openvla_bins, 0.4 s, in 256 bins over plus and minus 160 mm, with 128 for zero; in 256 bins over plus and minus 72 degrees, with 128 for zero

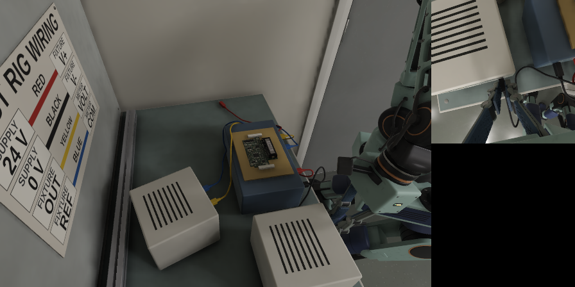R 253 178 569, -28 72 64, -18 -69 70, 11. Base. Camera 1447, -4 -70 -71

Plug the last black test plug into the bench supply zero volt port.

128 128 128 129 128 128 48 128 128 128
